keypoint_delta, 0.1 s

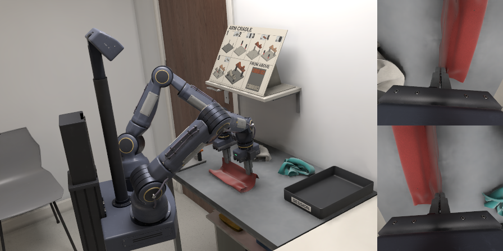R 174 855 1625, 7 100 4, 85 -8 52, 2. L 92 855 1757, 6 100 3, -85 7 -52, 2. Base. Camera 913, -4 35 93, 99 11 0

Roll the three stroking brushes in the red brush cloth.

R486492491512500507504499502 L486491491504501502512498507
